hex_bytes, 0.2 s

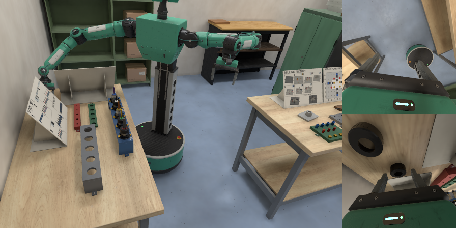R -819 921 1432, 18 86 -47, 94 -1 34, 68. L 342 535 1177, 0 100 0, -93 0 36, 110. Base. Camera 960, 5 56 83, 100 -9 0

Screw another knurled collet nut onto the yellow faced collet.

7FF80B8A6800800800624800800800800800800000800800800
